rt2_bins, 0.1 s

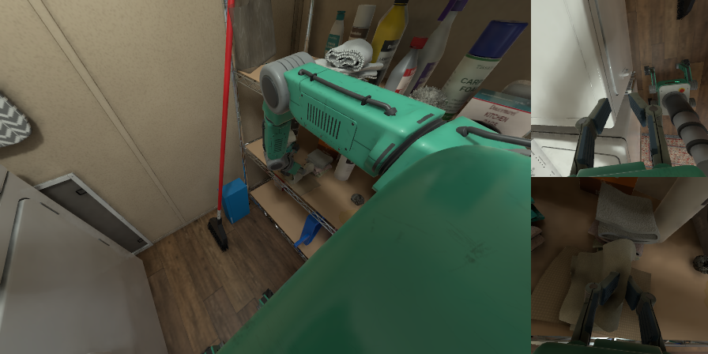R 452 -576 691, -16 -73 -66, -99 10 13, 4. L 450 251 1084, 1 22 -98, 0 -98 -22, 29. Base. Head -40 47. Camera 105 -53 1296, 52 -44 -73, -64 -77 0

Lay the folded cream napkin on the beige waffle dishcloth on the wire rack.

0 122 128 123 127 115 129 255 128 128 128 128 128 128 191 128 128 128 128 128
